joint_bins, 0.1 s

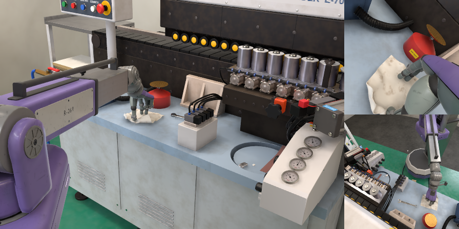R joints -70 80 239 -9 -44 15, 328 773 49, 0 0 -100, 50 87 0, 60, tips 15 11 121, 24 83 123, 6 89 122, -9 31 78, -18 32 70. Torso joints 491. Camera 297 -590 669, 11 90 -41, 99 -11 2

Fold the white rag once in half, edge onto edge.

128 128 127 128 128 128 217 128 126 128 128 129 128 128 129 128 128 128 128 128 128 128 128
